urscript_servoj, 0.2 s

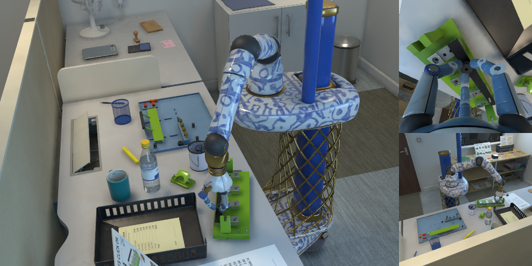R joints -59 62 -6 75 7 44 128, 381 459 70, 0 -1 -100, 22 -98 1, 18, tips 0 -15 146, 16 9 147, -16 8 146. Torso joints 593. Base. Camera 635 1588 1106, -15 -83 -54, -97 22 -6
servoj([-1.0251, 1.0761, -0.1063, 1.3095, 0.1288, 0.7713, 2.2282])
rq_move(223)
set_thumb([0.000, -0.015, 0.146])
set_index([0.016, 0.009, 0.147])
set_middle([-0.016, 0.008, 0.146])
set_torso([0.593])
set_base([0.000, 0.000, 0.0000])

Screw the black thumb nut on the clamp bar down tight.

servoj([-1.0771, 1.0844, -0.2030, 1.3047, 0.2553, 0.7875, 2.6329])
rq_move(249)
set_thumb([0.000, -0.005, 0.141])
set_index([0.003, 0.002, 0.139])
set_middle([-0.003, 0.002, 0.140])
set_base([0.000, 0.000, -0.0002])
